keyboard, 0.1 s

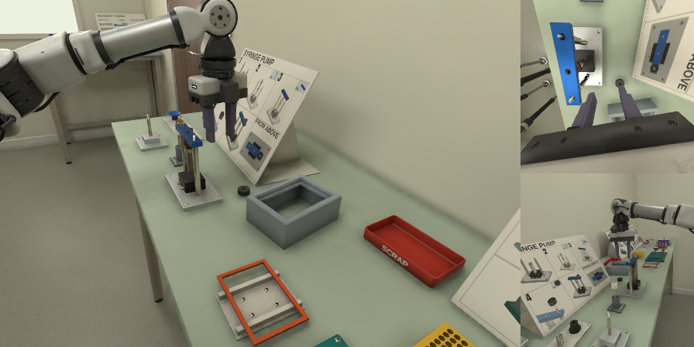R -77 248 633, 0 100 1, 74 -1 67, 41. Base. Camera 397, 2 48 88, 100 -3 0

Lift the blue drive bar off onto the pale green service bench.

> a20 r11 w2 e4
